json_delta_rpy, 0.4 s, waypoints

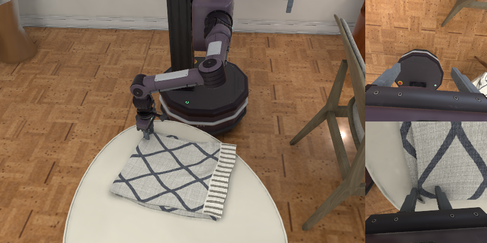R -213 -524 371, 1 4 -100, -24 -97 -4, 38. L 372 -48 765, 0 0 -100, 0 -100 0, 110. Camera 86 -1522 1489, -10 69 -71, 99 11 -3

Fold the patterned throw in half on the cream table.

{"right": {"position": {"x": -0.9, "y": -4.7, "z": -1.5}, "rotation": {"roll": 0.2, "pitch": -0.5, "yaw": -0.1}, "grip": 0.18}, "left": {"position": {"x": -0.1, "y": -0.3, "z": 0.1}, "rotation": {"roll": -0.1, "pitch": 0.0, "yaw": 0.0}}}
